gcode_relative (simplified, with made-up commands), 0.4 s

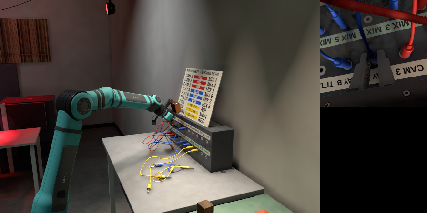R 736 565 162, 71 14 -69, -19 98 0, 14. Camera 386 -944 604, 15 97 -20, 99 -16 -1

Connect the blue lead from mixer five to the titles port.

G91 G1 X-9.8 Y-2.4 Z0.7 A0.1 B-0.4 C0.0 S0.0
